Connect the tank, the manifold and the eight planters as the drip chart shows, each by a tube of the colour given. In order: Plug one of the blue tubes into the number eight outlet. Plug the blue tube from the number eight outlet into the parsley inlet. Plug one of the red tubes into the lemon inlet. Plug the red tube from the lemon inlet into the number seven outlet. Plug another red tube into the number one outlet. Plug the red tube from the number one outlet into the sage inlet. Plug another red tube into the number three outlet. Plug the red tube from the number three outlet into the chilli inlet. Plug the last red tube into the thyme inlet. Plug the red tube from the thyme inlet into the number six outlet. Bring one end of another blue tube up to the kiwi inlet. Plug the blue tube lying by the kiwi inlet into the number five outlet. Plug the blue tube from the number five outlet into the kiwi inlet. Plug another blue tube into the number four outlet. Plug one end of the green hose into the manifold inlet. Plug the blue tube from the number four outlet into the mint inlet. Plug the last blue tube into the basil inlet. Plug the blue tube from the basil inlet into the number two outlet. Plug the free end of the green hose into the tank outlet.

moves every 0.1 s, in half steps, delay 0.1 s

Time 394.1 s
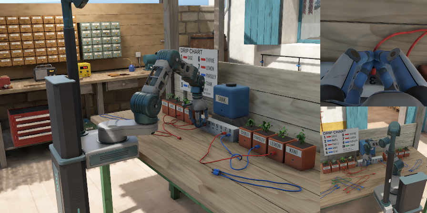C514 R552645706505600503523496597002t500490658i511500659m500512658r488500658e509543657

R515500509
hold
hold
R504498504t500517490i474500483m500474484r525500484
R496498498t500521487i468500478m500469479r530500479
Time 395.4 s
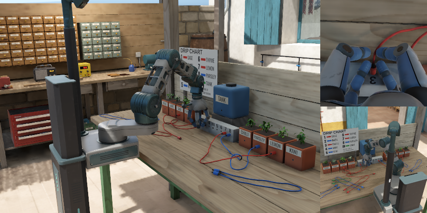C514 R552645706506600504524495597024t500478658i522500657m500522658r478500658e508542656

R489482493
R479466488500504500500
R466458479500524500500e473476468
R457460472498546502500
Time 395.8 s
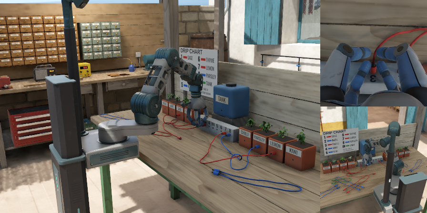C514 R550641705506600504525495597023t500479658i521500657m500521658r479500658e506540654

R455466470498562504500
R459472472498572504500
R461476472500578504500
R465478469500580504500
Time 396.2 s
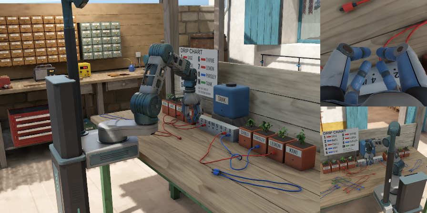C514 R542634699506600501557496582023t500479658i521500657m500521658r479500658e499534647

R465482467501580506500
R465484467501580506500
R465484465500578504500
R463486465502574504500
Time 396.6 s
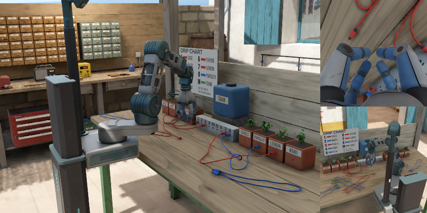C514 R533629692502600499596498529023t500479658i521500657m500521658r479500658e494530641

R461488466502566504500
R462488463502558502500
R467488467500538502500
R475492474500518502500
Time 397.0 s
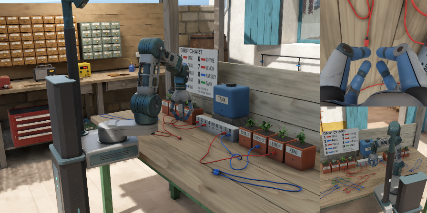C514 R525626684501600500598499480023t500479658i521500657m500521658r479500658e488527632

R487496485
hold
R500500500498500500500
hold
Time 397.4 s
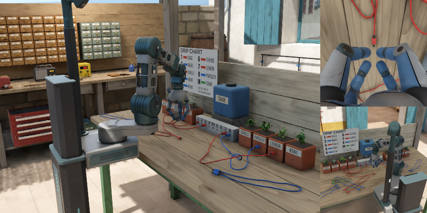C514 R521625680500600501596500472023t500479658i521500657m500521658r479500658e485526628

hold
R495522513
R488548525500502500500
R485572534500504500500
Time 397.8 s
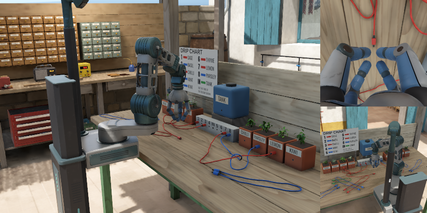C514 R521627681500600500596500472023t500479658i521500657m500521658r479500658e486526629

R485582534e530518557
R488580523502502500500
R493568513
R495552507
